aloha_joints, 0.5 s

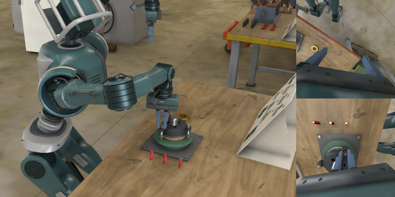R joints 117 44 -110 118 -73 81 168, 385 -159 103, 0 0 -100, -99 14 0, 12. L joints -1 126 29 109 133 -99 33, 325 328 295, 0 0 -100, 0 100 0, 110. Torso joints 325. Base. Camera 371 -1418 822, -3 90 -44, 100 4 2
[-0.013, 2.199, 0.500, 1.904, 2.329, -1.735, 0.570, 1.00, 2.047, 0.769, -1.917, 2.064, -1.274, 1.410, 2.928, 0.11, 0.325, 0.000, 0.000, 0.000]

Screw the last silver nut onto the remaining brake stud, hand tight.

[-0.013, 2.200, 0.500, 1.904, 2.329, -1.735, 0.570, 1.00, 2.021, 0.775, -1.890, 2.062, -1.287, 1.426, 2.684, 0.23, 0.325, 0.000, 0.000, 0.000]
